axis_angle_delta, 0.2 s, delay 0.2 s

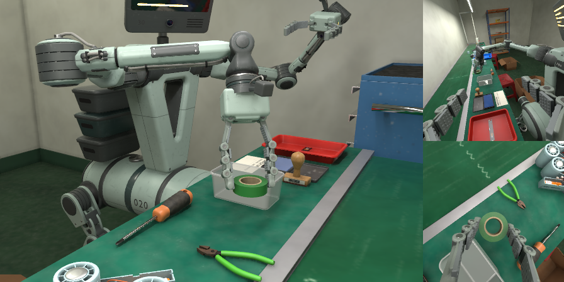R 593 -419 87, 27 -32 -91, -77 -64 0, 61. L 499 116 339, -14 -95 -28, -99 11 9, 116. Camera 871 -1003 335, -50 82 -27, 85 52 1

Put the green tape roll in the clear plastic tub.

right position: -2.1 4.3 2.0; rotation: -0.01 0.02 -1.00 16.9; gripper: 4.9
left position: 0.0 0.0 0.0
